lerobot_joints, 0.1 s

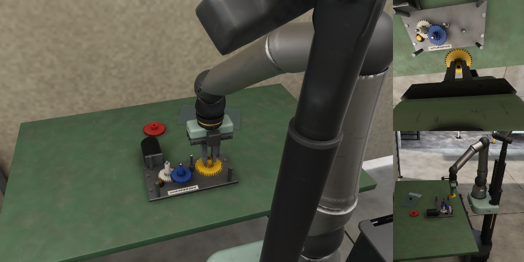R joints -19 -1 4 132 0 50 24, 340 129 140, -1 0 -100, -1 -100 0, 15. Torso joints 496. Base. Camera -287 332 750, 76 -20 -62, -26 -97 0
{"j1.pos": -18.9, "j2.pos": -1.4, "j3.pos": 4.3, "j4.pos": 131.7, "j5.pos": 0.2, "j6.pos": 50.1, "j7.pos": 23.6, "grip.pos": 13, "t1.pos": 495.8, "forward.pos": 0.0, "left.pos": 0.0, "turn_left.pos": 0.0}

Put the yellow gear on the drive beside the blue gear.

{"j1.pos": -18.6, "j2.pos": 2.5, "j3.pos": 4.2, "j4.pos": 127.2, "j5.pos": -0.6, "j6.pos": 50.3, "j7.pos": 24.2, "grip.pos": 0, "t1.pos": 495.9, "forward.pos": 0.0, "left.pos": 0.0, "turn_left.pos": 0.0}
